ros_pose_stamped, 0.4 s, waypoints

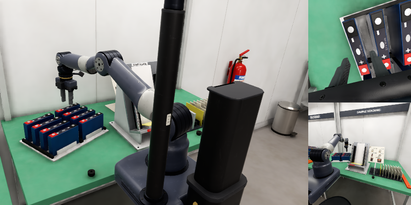R 720 143 147, 0 0 -100, -93 -36 0, 44. Base. Camera -506 548 704, 71 -58 -40, -60 -80 8
pose: {position: {x: 0.7202, y: 0.1426, z: 0.1472}, orientation: {x: -0.824, y: 0.566, z: 0.002, w: 0.001}}
gripper: {position: 0.0439}
base: {forward: 0.0000, left: 0.0000, turn_left: 0.000}

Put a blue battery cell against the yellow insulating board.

pose: {position: {x: 0.7238, y: 0.1405, z: 0.0912}, orientation: {x: -0.822, y: 0.570, z: 0.000, w: -0.001}}
